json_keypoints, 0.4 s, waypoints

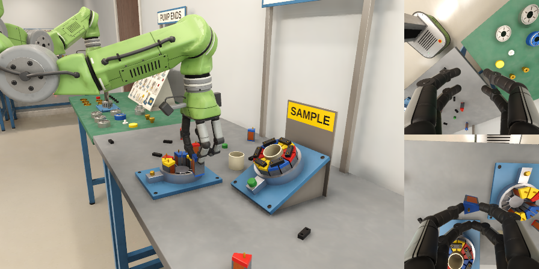R 458 -264 1007, 7 0 -100, -3 100 0, 22, tips 18 -18 146, 18 19 146, -18 5 141, -18 -6 141. L 387 458 1079, 11 -9 -99, 64 77 0, 40, tips 18 28 147, 18 -28 147, -18 -28 146, -18 28 147. Base. Camera 143 -831 1263, 46 83 -31, 87 -48 -1
{"right": {"points": [448.8, -263.6, 1126.8, 458.2, -284.5, 1007.2, 456.9, -242.8, 1007.1], "thumb": [18.3, -18.4, 146.1], "index": [18.4, 19.4, 146.1], "middle": [-18.4, 5.2, 141.4], "ring": [-18.4, -5.5, 141.3]}, "left": {"points": [374.6, 468.6, 1198.2, 406.7, 481.1, 1079.4, 368.0, 434.8, 1079.4], "thumb": [18.5, 28.2, 146.6], "index": [18.4, -28.2, 146.6], "middle": [-18.4, -27.9, 146.5], "ring": [-18.4, 28.1, 146.9]}, "base": [0.0, 0.0, 0.000]}

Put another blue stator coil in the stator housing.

{"right": {"points": [446.9, -198.2, 1142.5, 448.5, -214.0, 1022.8, 461.0, -190.3, 1022.8], "thumb": [18.3, -0.4, 139.1], "index": [18.4, -7.1, 134.6], "middle": [-18.4, -5.2, 136.4], "ring": [-18.4, 5.0, 135.8]}, "left": {"points": [374.2, 468.7, 1198.3, 406.3, 481.1, 1079.5, 367.8, 434.8, 1079.5], "index": [18.4, -28.3, 146.5], "middle": [-18.4, -27.1, 146.4], "ring": [-18.4, 27.3, 146.8]}, "base": [-0.5, 0.1, 0.000]}
